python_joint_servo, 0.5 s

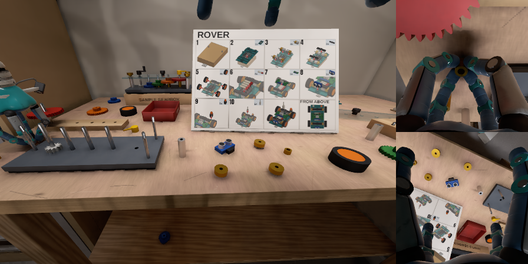R joints 93 17 -47 96 93 -115 8, 354 17 247, 0 0 -100, 0 100 0, 126, tips 0 -73 123, 72 0 123, 0 72 123, -72 0 123. L joints 19 107 -44 115 -85 59 -3, 308 526 17, 0 0 -100, 92 -39 0, 9, tips 0 12 123, 13 0 124, 0 -11 123, -10 0 122. Torso joints 404. Base. Head 19 29. Camera 163 30 202, 83 29 -48, 33 -94 0
right.servo_j([1.623, 0.295, -0.827, 1.673, 1.631, -2.012, 0.138])
right.gripper.move(0.126)
right.move_thumb(0.000, -0.073, 0.123)
right.move_index(0.072, 0.000, 0.123)
right.move_middle(0.000, 0.072, 0.123)
right.move_ring(-0.072, 0.000, 0.123)
left.servo_j([0.329, 1.860, -0.765, 2.003, -1.479, 1.023, -0.054])
left.gripper.move(0.009)
left.move_thumb(0.000, 0.012, 0.123)
left.move_index(0.013, 0.000, 0.124)
left.move_middle(0.000, -0.011, 0.123)
left.move_ring(-0.010, 0.000, 0.122)
torso.move(0.404)
base.move(0.000, 0.000, 0.000)
head.move(0.339, 0.504)

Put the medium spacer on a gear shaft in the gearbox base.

right.servo_j([1.623, 0.296, -0.826, 1.674, 1.632, -2.012, 0.139])
left.servo_j([0.335, 1.894, -0.756, 2.011, -1.441, 1.028, -0.071])
left.gripper.move(0.000)
left.move_thumb(0.000, 0.002, 0.119)
left.move_index(-0.002, 0.000, 0.116)
left.move_middle(0.000, 0.002, 0.117)
left.move_ring(-0.001, 0.000, 0.117)
